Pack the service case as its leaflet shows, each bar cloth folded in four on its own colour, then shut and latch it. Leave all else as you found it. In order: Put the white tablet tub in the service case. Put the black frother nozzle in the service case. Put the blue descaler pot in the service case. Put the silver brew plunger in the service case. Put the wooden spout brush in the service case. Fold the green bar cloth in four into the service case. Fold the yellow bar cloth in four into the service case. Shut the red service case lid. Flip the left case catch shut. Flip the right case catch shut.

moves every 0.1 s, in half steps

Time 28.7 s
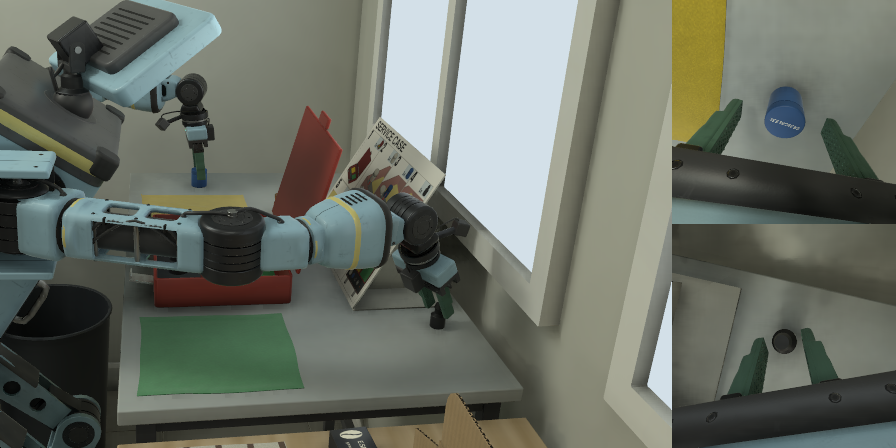C521 R560667584536589529562501422037e472620533 L426667759511599502476500597085e344615751

L500506500500500500495
hold
R500500500 L500500500500500500495
R500500500500500500495
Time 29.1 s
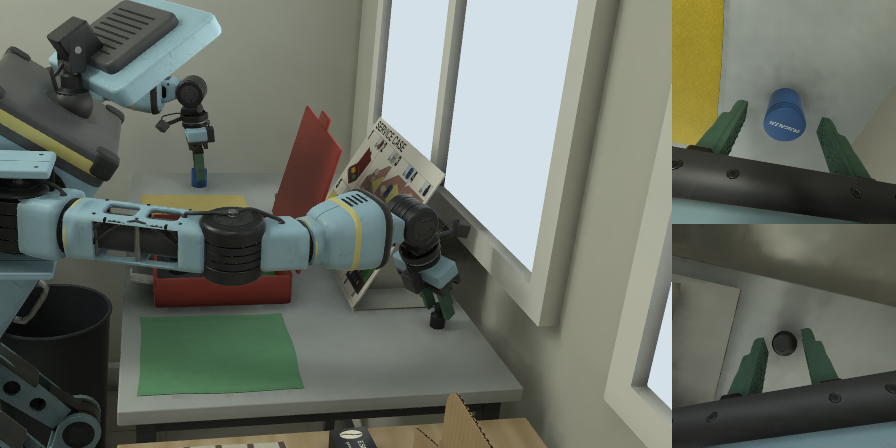C521 R561668584536589529562500422037e472621533 L426668759510599502476500597075e344615751

L500498500500500500495
R500500500500500500495
L500500500500500500495
R500500500500500500495
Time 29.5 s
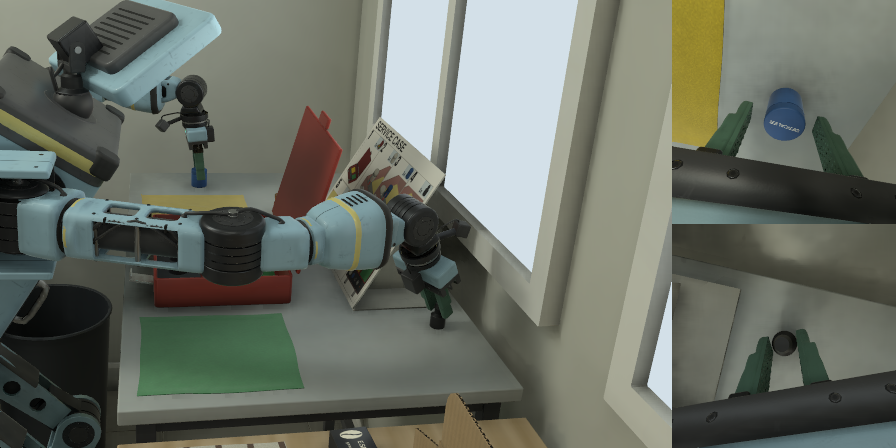C521 R561668584536589529562500422026e472621533 L426668759510599502476500597065e344615751

L500500500500500500495
R500500500500500500495
L500500500500500500495
R500500500500500500495
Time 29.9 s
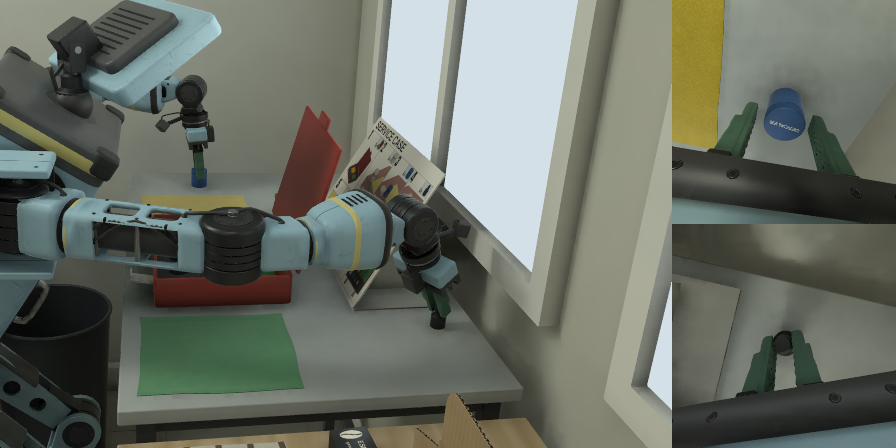C521 R561668584536588529562500422018e472621533 L426668759510599502476500597055e344615751

L500500500500500500495
hold
L500500500500500500495
hold
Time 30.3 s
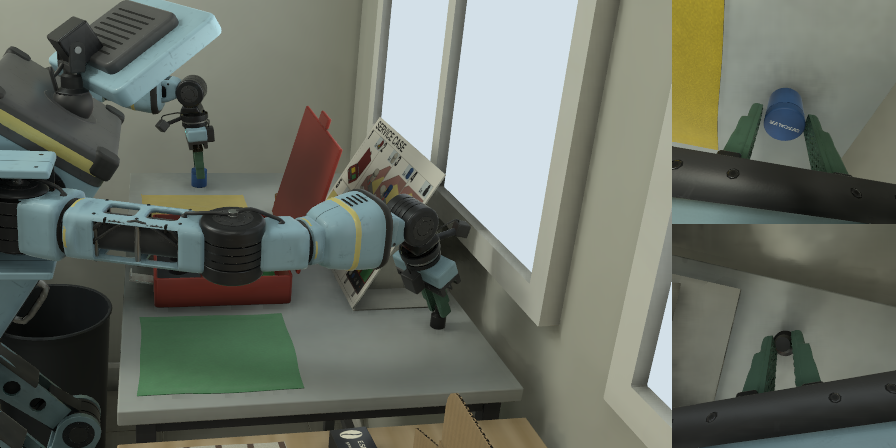C521 R561668584536589529562500422017e472621533 L426668759510599502476500597045e344615751

L500500500500500500495
hold
L500500500500500500495
hold
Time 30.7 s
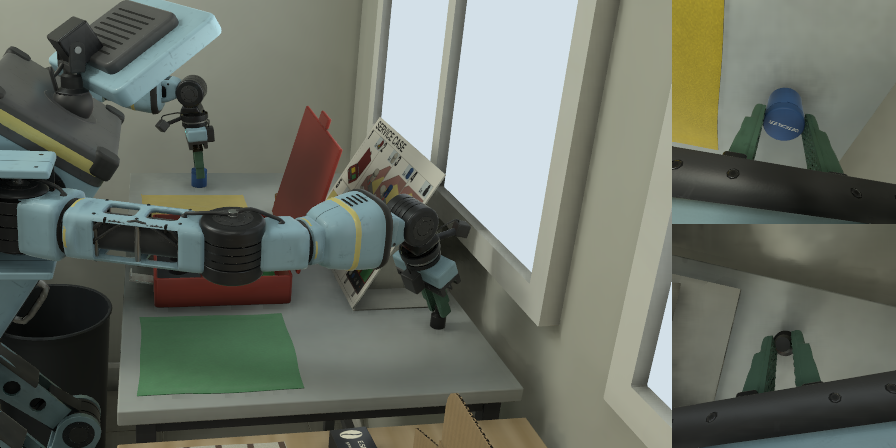C521 R561668584536589529562500422017e472621533 L426668759510599502476500597039e344615751

L500500500500500500495
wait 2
L501482498
L501464496
L502454491500502500500
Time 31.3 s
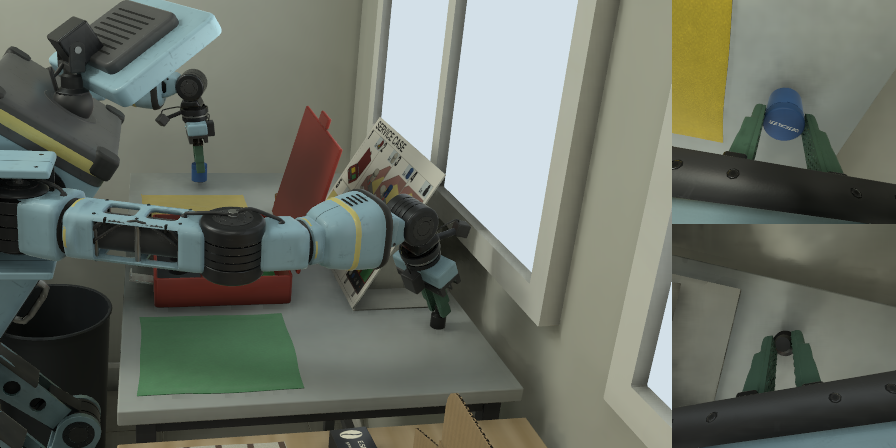C521 R561668584536589529562500422017e472621533 L426663758511599502476500597039e344615751

L502452484502506501500
L503456464500512500500
L505464440500518500500
L505470420500520500500
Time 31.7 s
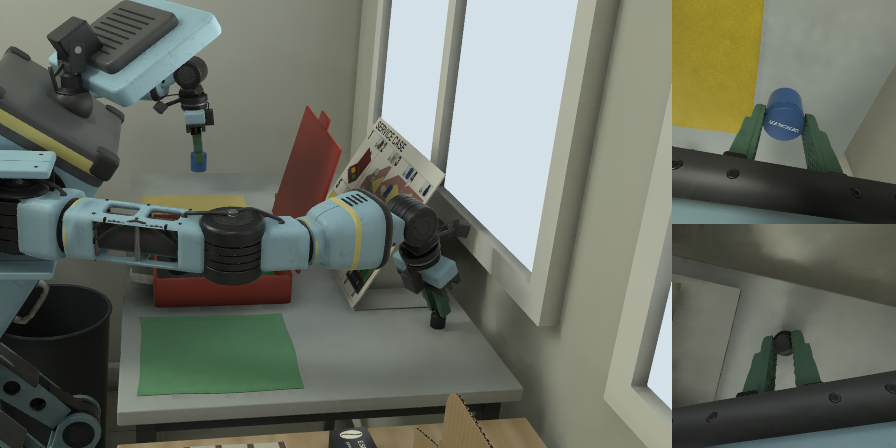C521 R561667584536589529562500422017e472621533 L427654749511599502487499599039e346615751

L505474404500520500500
L504480398500522500500
L503484400500522500500
L503488403497520500500
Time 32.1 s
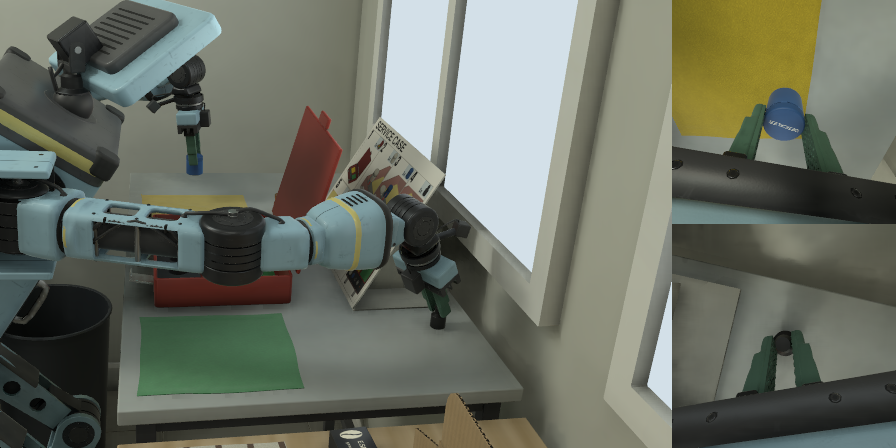C521 R561668584536589529562500422017e472621533 L428650727511599501502499600039e351616752

L505492407497518500500
Re502500501 L505494410499516502500e557508505
L506494413500516500500
L506494413500516500500
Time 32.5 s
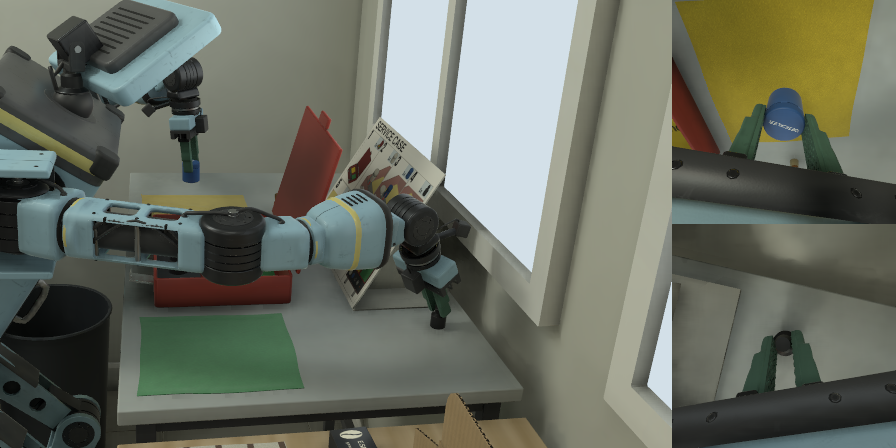C521 R561667584536589529562500422017e472621533 L429648708511599499515499599039e364618753

L507496411499518502500
L507496411499518502500
L505498410500516500500e591500485
L507496411498516499500
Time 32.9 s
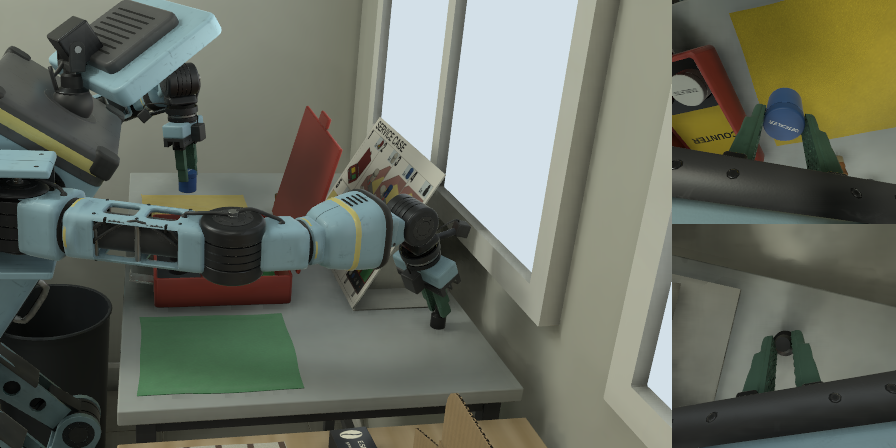C521 R561668584536589529562500422017e472621533 L430648688511599498527499596039e384620751

L507496411498518499500
L509496412499516502500e597486462
L507498411499514502500e592474455
L505500410498512499500e590480449
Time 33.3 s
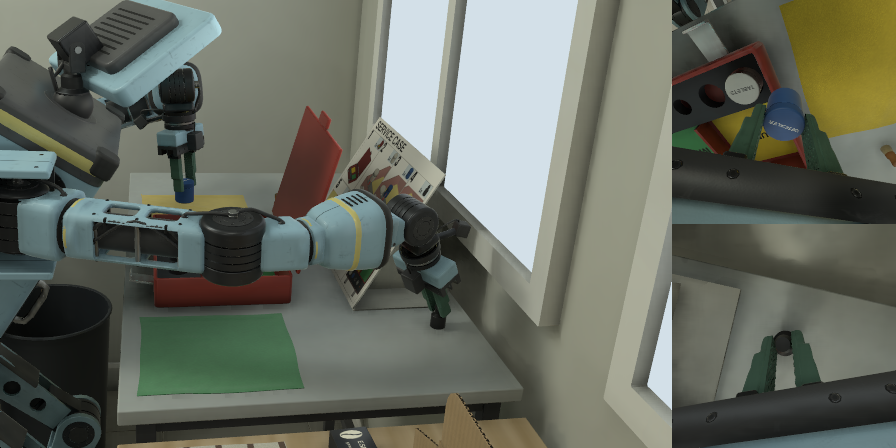C521 R561667584536589529562500422017e472621533 L431647669510599497538499592039e405617743

L503502410498512499500e589488440
L503506410500512500500e586486433
L503510410500510500500
L502516414500508500500
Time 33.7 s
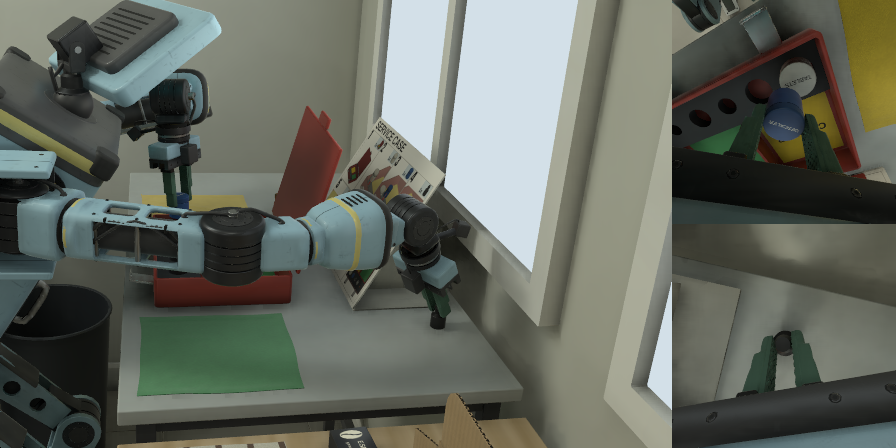C521 R561668584536588529562500422017e472621533 L432649649510599496545499589039e424614728

L503524423497506500500
L502528453
L500530484
L499530502
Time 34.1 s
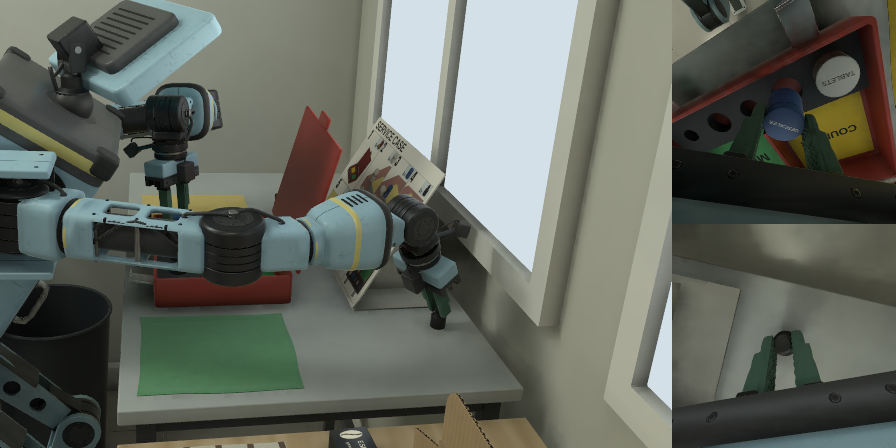C521 R561668584536589529562500422017e472621533 L432655641510599495547500588039e432616718

L500528503
L500522500
L500516500
L500510500
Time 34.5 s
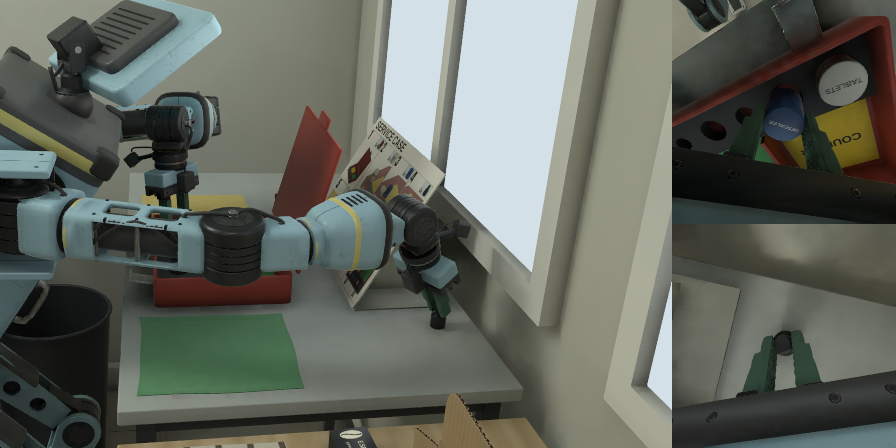C521 R561668584536588529562500422017e472621533 L432660641510599495547500588039e431620719

L502506501
hold
L500500500
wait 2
L500500500
L500502500
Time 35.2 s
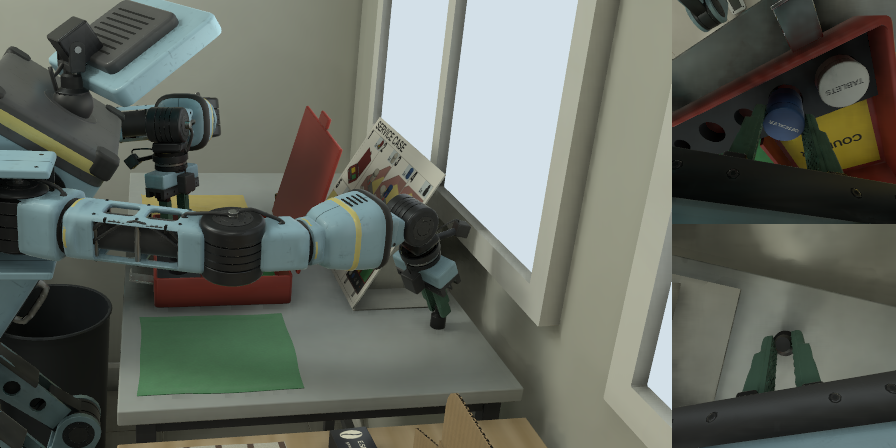C521 R561668584536589529562500422017e472621533 L432660641510599495547500588039e431620719

L500506500
L500508500
L499510502
L499510502
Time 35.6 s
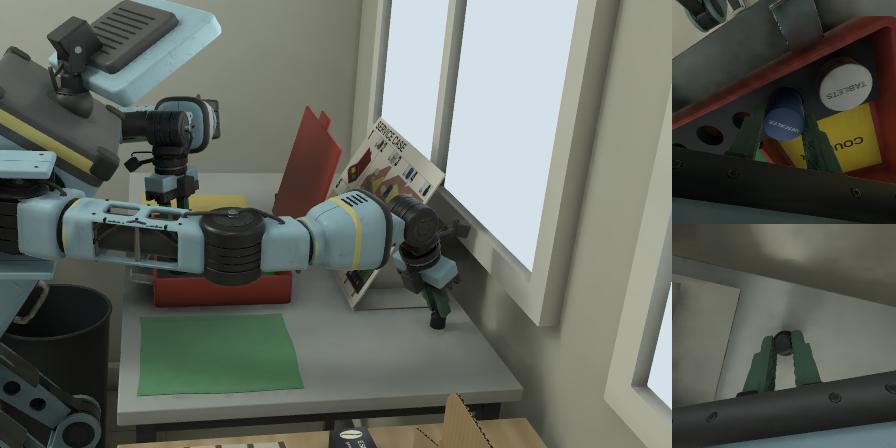C521 R561668584536589529562500422017e472621533 L432662641510599495547500588039e431621719

L500512500
L501512498
L501510498
L500510500
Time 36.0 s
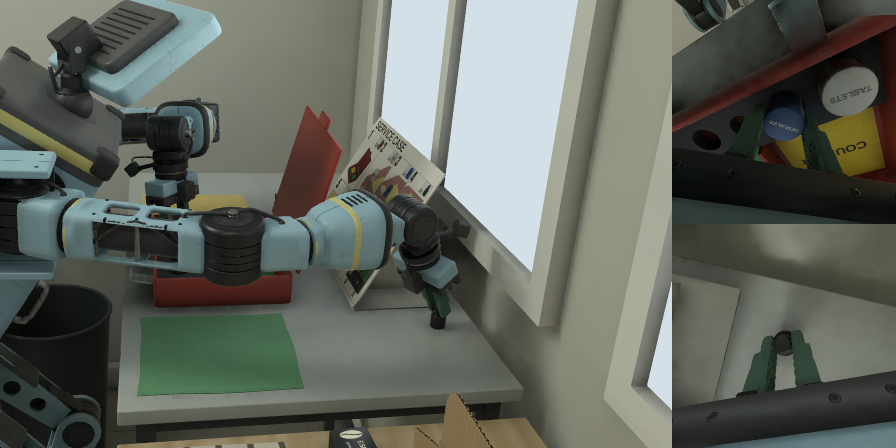C521 R561668584536589529562500422017e472621533 L432665641510599495547500588039e431623719

L499510502
L499510502
L500510500
hold
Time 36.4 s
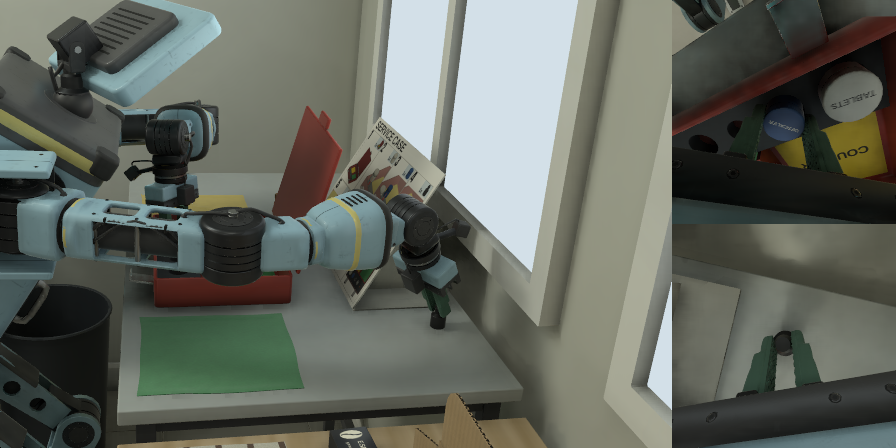C521 R561668584536589529562500422017e472621533 L432667641510599495547500588039e431625720

L500500500
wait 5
L500500500500500500514
L500500500500500500506
hold
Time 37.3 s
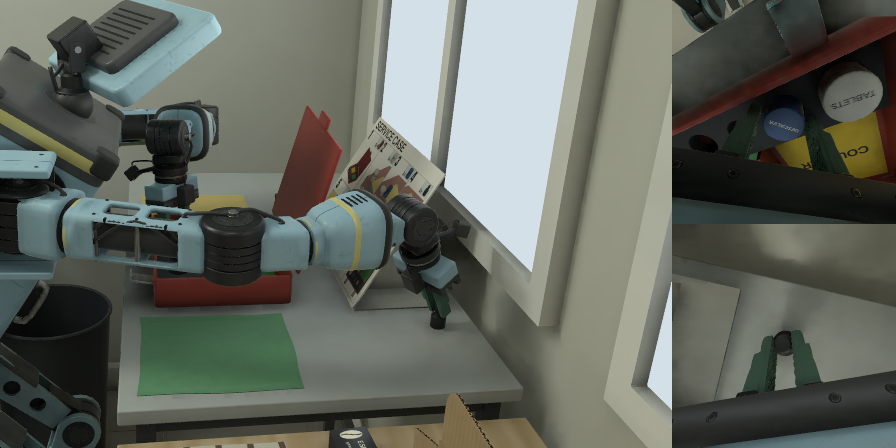C521 R561668584536589529562500422017e472621533 L432667641510599495547500588045e431625720

hold
hold
hold
R497482498 L500486500
R495466493 L500470500
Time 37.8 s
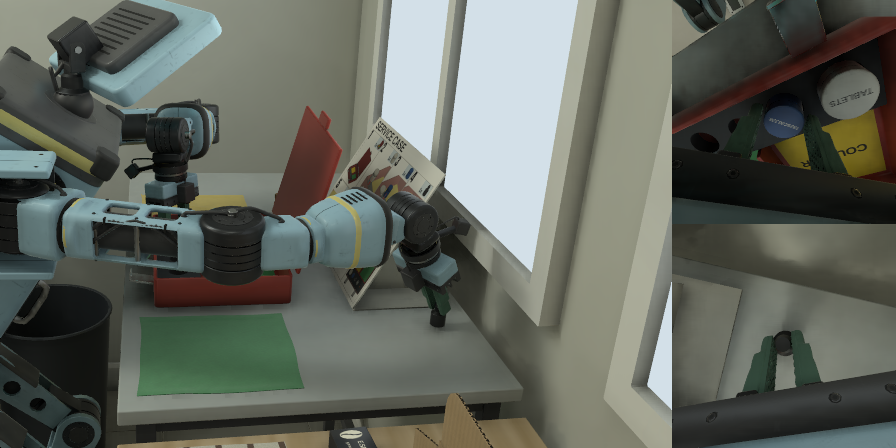C521 R560665584536588529562500422017e472620533 L432665641510599495547500588045e431624720

R487456487 L502454501
R475458483 L504446508
R456464475 L506444525500498500500
R437470470 L508448545501494498500
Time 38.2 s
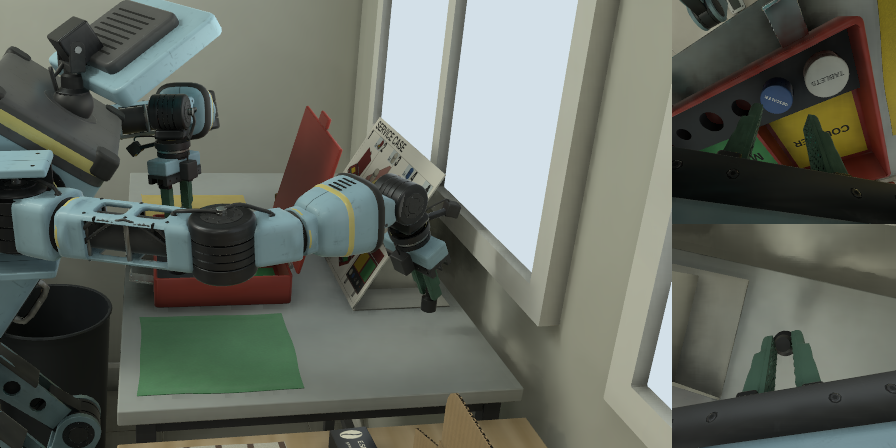C521 R553657579537588529562500422017e470616523 L433653645510599495546500589045e430617721

R417476470 L508462557501488498500
R406478471 L512478566501482498500
R403482474500498503500 L514486572500478497500
R405486478500494503500 L516490579500478497500
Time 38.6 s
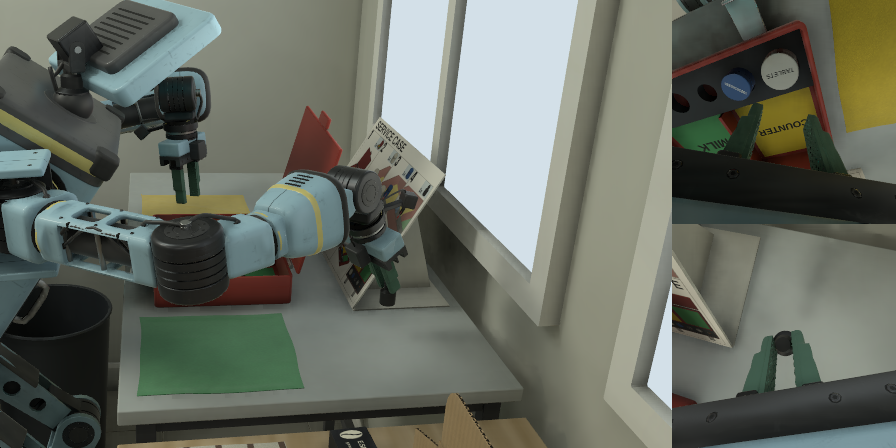C521 R533652573536588530563500422017e461614504 L436648660513599496533500594045e419615733

R407488485499488502500 L520492585500478497500
R408490491500482500500e460496445 L524494586500476497500
R407494495502480501500e460496450 L526494582500476497500
R407496498500480503500e464498459 L526494580500478497500e437498531
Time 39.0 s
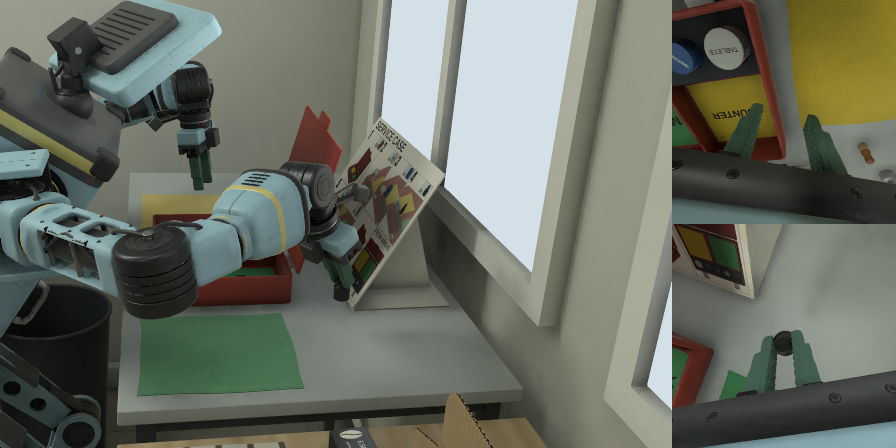C521 R513650571533588534572500430017e452614492 L441647678515599498516500599045e403617744

R408496503500480503500e468498467 L529498576501480496500
R409494509499478502500 L530500572501482496500
R408496513499478502500 L531502571502484497500
R409496515500478500500 L536500570502484497500
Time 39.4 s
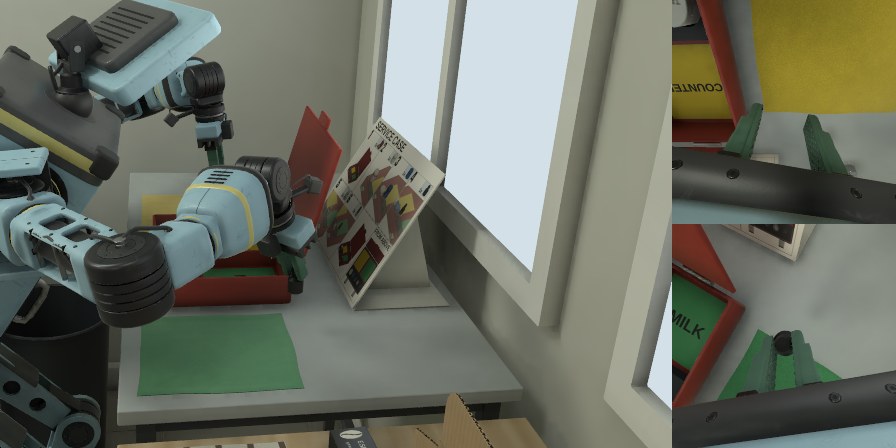C521 R493649573527588538582500442017e446614485 L448647694517598500503499600045e392618748

R412496517502478501500 L544500570501484496500
R414494521500474503500 L548500569500484497500
R414494528499472502500 L549502567500484497500
R413494536500470500500e502488504 L549504564501484496500e496504502
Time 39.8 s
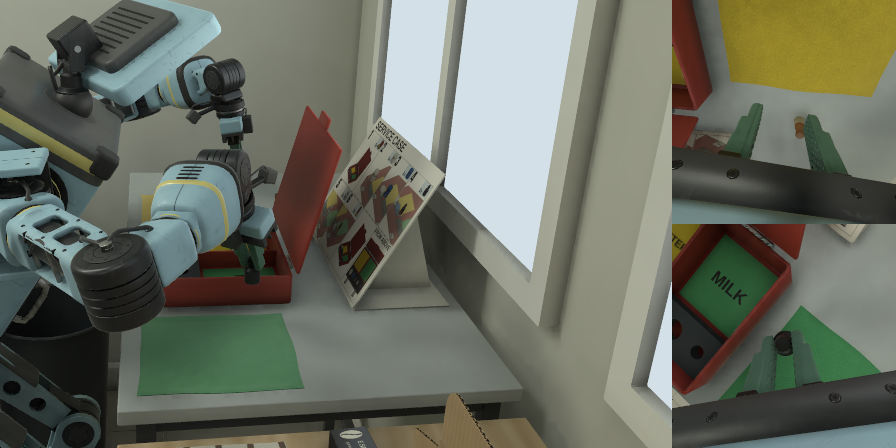C521 R474648579519589542591500459017e443614482 L458647709519598502491500600045e389619749

R414492544502470501500 L551504561501484496500e507502498
R416492551502470501500 L555504559501484496500e514502496
R424494557500470500500 L556506558502482497500e521502493
R431496560500470500500 L554506554502484497500e525502492
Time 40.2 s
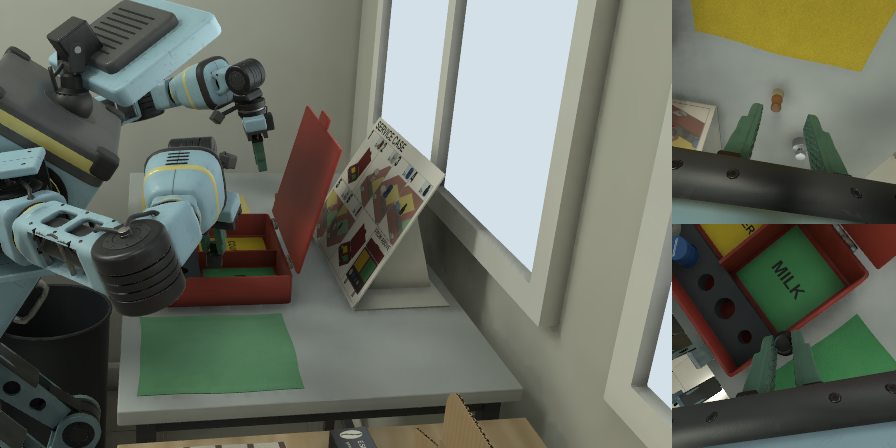C521 R457646590509589546598500481017e448611487 L470648721521598505478499598045e392619749

R439500564500472503500 L554508551501486496500e522502492
R445502566500474503500 L555512549501488496500
R450504573500476500500 L559518547502488494500
R455506579500478500500 L560520543504488495500
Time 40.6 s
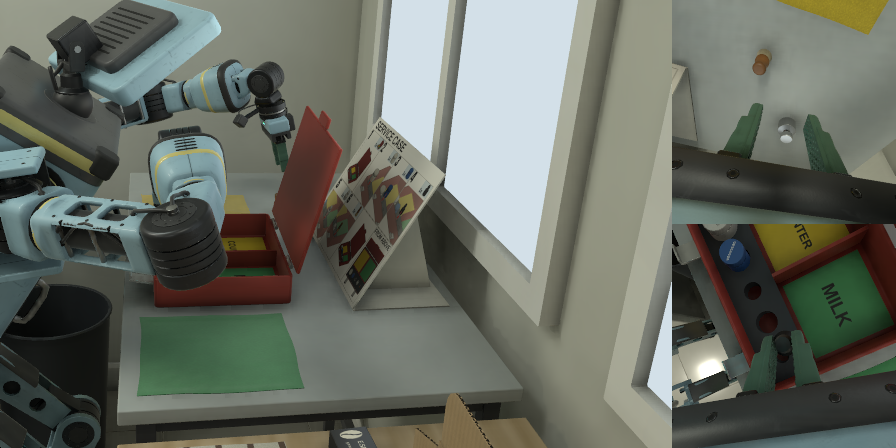C521 R445647605500589546600500500017e459608502 L482651732523597508469499595045e397620746

R456506585502478501500e548486597 L564520541502488497500
R457510586502478501500 L567522538501490496500
R465516582501484498500 L562522534501490496500
R473522573501490498500 L553520530502492497500
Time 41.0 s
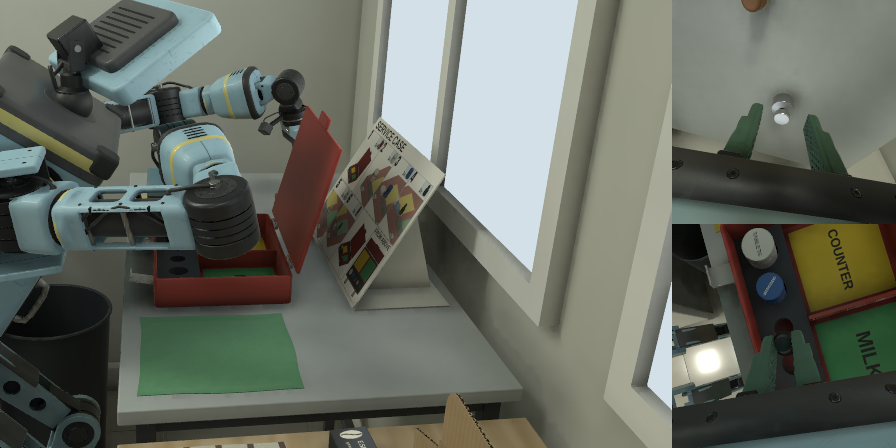C521 R436650623493589546599500514017e469606525 L495656741524596511462499592045e407621741

R485524544 L539514521502494497500
R496528512 L526508513
R500528497502500501500 L513502506501498498500
R498526499e500510500 L506500499
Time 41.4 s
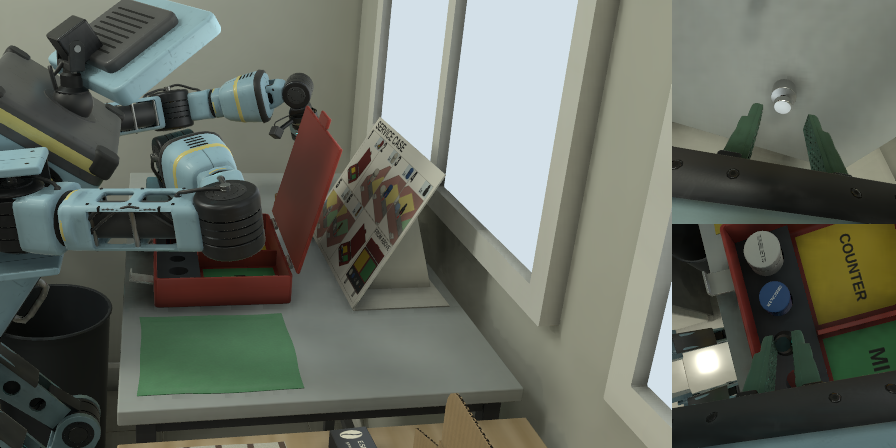C521 R435655627493588546599500515017e471610531 L500657743525596512460499592045e412621738

R499522502
R500518500
R501514498
R501508498
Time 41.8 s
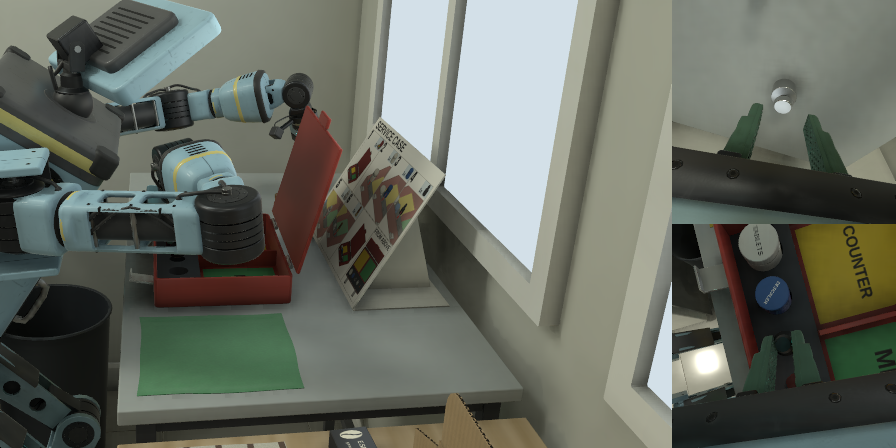C521 R435659627493588546599501515017e471611531 L500657743525596512460499591045e412622738

hold
hold
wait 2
R500502500
R498506499
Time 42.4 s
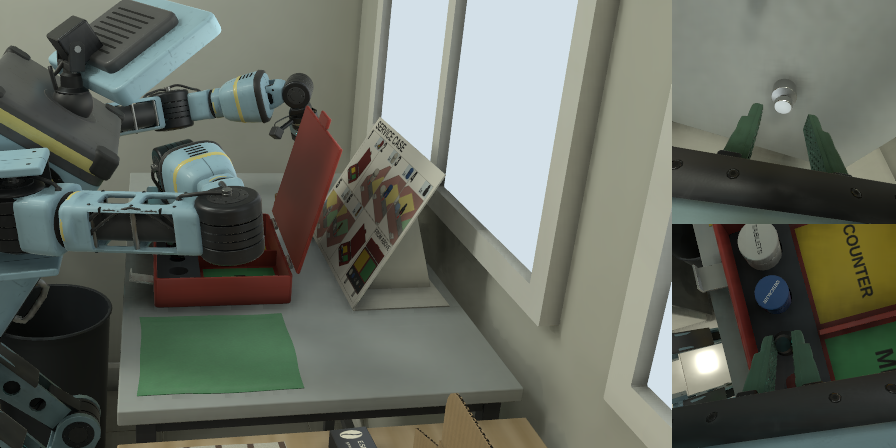C521 R435660627493588546599501515017e471612531 L500657743525596512460499591045e412622738

R498508499
R500510500
R500512500
R500512500
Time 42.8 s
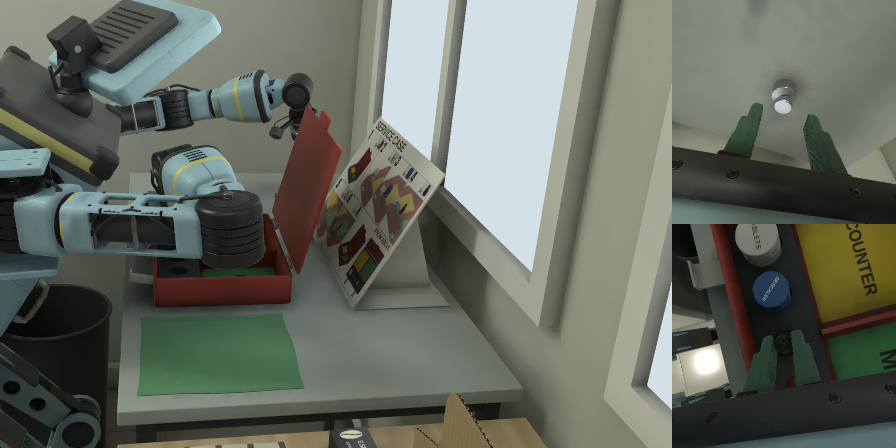C521 R435662627493588546599501515017e471613531 L500657743525596512460499591045e412622738

R500512500
R502512501
R502510501
R500510500
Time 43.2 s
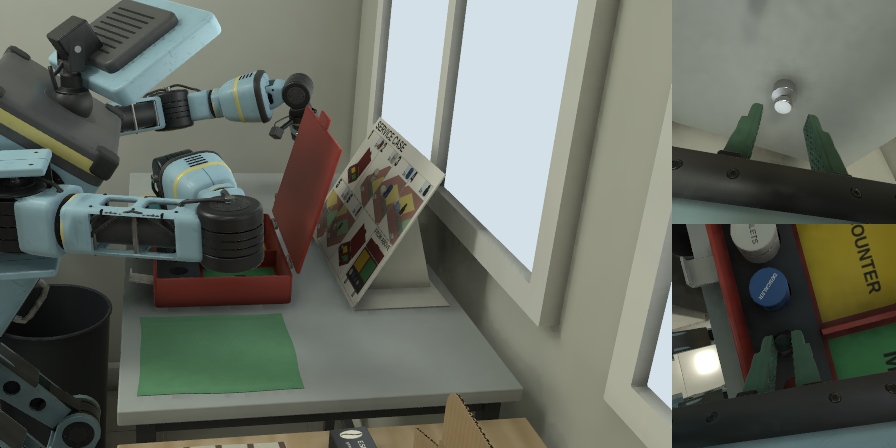C521 R435665627493588546599501515017e471615531 L500657743525596512460499591045e412622738

R500510500
R500510500
hold
R500504500
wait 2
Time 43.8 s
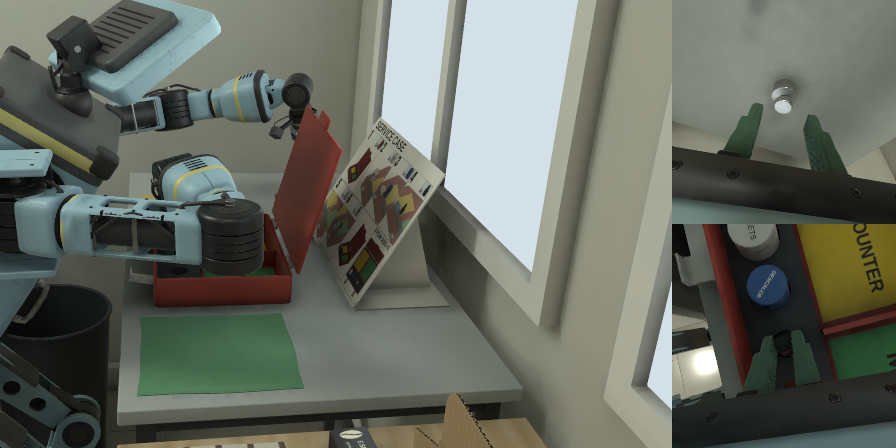C521 R435666627493588547599500515017e471616531 L500657743525596512460499591045e412622738

R500500500
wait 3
R500500500500500500514
R500500500500500500511
hold
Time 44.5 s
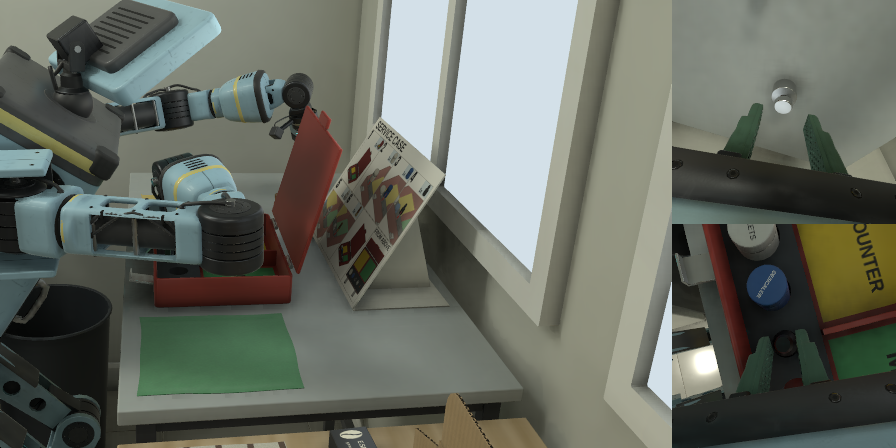C521 R435666627493588546599501515030e471616531 L500657743525596512460499591045e412622738

hold
hold
hold
R502486497 L502504501
R503472492 L505508504
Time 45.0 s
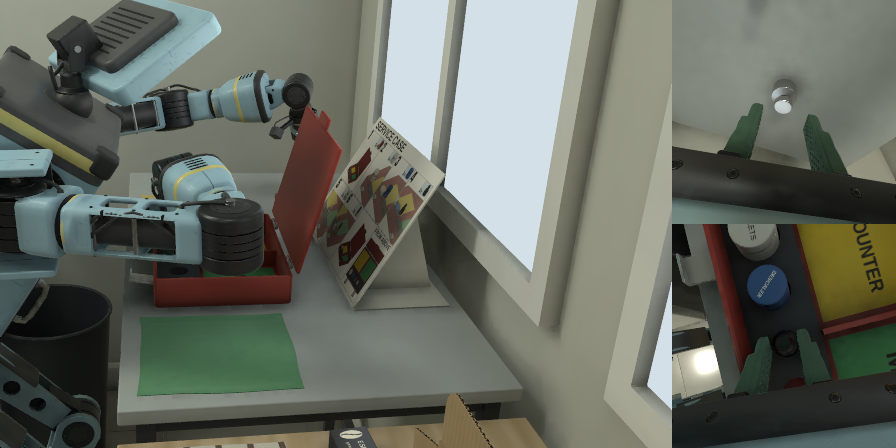C521 R435665627492588546599501515028e471615531 L500657743525596512460499591045e412622738

R504458485 L506514505
R505450478500500500504 L508518503500500500503
R511448463 L509520502
R522452446498500499500 L509522502498500499495
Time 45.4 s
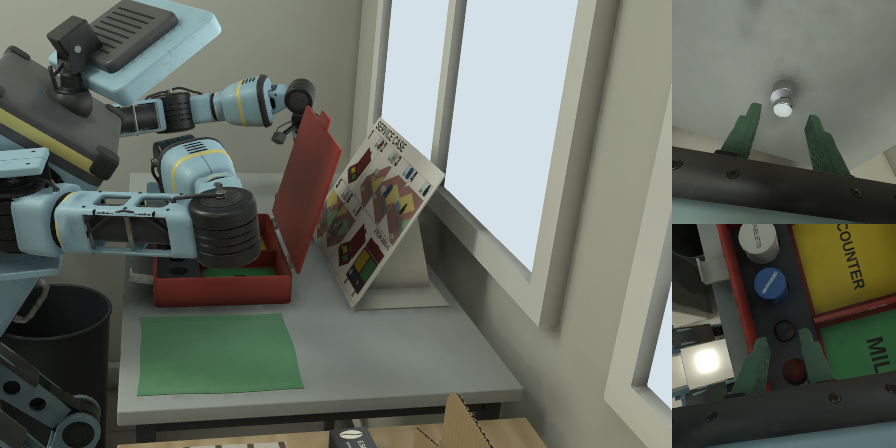C521 R436656623493588546599500515032e469610524 L502660744525596512460499591048e413623737

R527462437494500498500e474478430 L508522503e501506498
R528474433488498498500e473480438 L506522502e501506498
R533480429486498499500e472486442 L506520502e502508497
R539484426483498499504e471492446 L506518502
